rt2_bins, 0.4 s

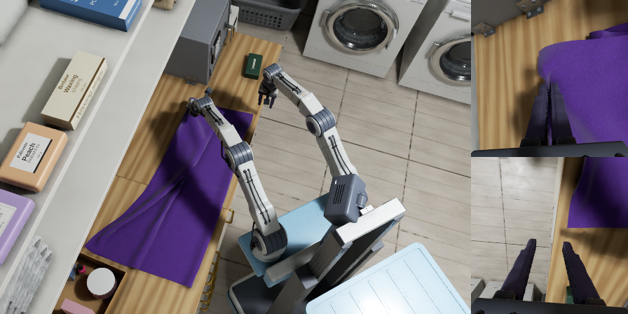R 841 -131 957, 5 -5 -100, 70 71 0, 40. L 987 170 917, 55 -1 -83, -65 -64 -42, 4. Camera -146 737 2822, 38 -29 -88, -48 -87 8

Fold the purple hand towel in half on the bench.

0 128 128 128 128 128 128 128 186 164 118 125 67 142 255
